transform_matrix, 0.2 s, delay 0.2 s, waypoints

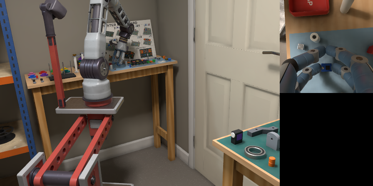R 713 -21 886, -20 34 -92, 85 52 1, 0, tips 18 -7 146, 18 6 146, -18 16 146, -18 -17 146. Base. Camera -1076 -506 1272, 93 17 -32, 16 -98 -6
matrix: -0.481 0.854 -0.198 0.713 0.786 0.520 0.335 -0.021 0.389 0.005 -0.921 0.886; gripper: 0.000; thumb: 0.018 -0.007 0.146; index: 0.018 0.006 0.146; middle: -0.018 0.016 0.146; ring: -0.018 -0.017 0.146
base: 0.000 0.000 0.000

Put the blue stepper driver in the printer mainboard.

matrix: -0.471 0.860 -0.196 0.737 0.794 0.511 0.331 -0.047 0.385 0.000 -0.923 0.946; thumb: 0.018 -0.005 0.145; index: 0.018 0.002 0.144; middle: -0.018 0.012 0.145; ring: -0.018 -0.013 0.145
